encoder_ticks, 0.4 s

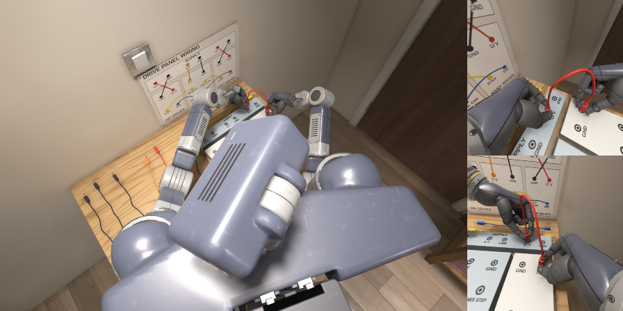R joints 31 27 -6 84 46 -85 -13, 540 -256 56, 0 53 -85, 100 8 5, 0, tips 17 37 124, 16 57 125, 6 45 62, -10 43 56, -22 42 50. L joints -15 54 -27 46 47 -55 14, 594 -180 71, -26 -51 -82, -90 43 2, 0, tips 15 -36 124, 16 -58 126, 7 -44 71, -10 -41 63, -21 -40 56. Torso joints 552. Base. Camera -44 61 957, 44 -12 -89, -32 -95 -3
2404,2351,1982,3004,2573,1083,1895,0,17,37,124,16,57,125,6,45,62,-10,43,56,-22,42,50,1875,2665,1746,2571,2588,1419,2205,0,15,-36,124,16,-58,126,7,-44,71,-10,-41,63,-21,-40,56,552,0,0,2048

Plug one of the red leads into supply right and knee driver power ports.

2403,2355,1981,3007,2570,1071,1905,0,17,44,122,17,49,123,6,45,63,-10,43,56,-22,42,50,1876,2664,1745,2574,2587,1418,2207,0,17,-53,118,19,-41,119,7,-44,67,-10,-41,59,-21,-40,54,552,0,0,2048
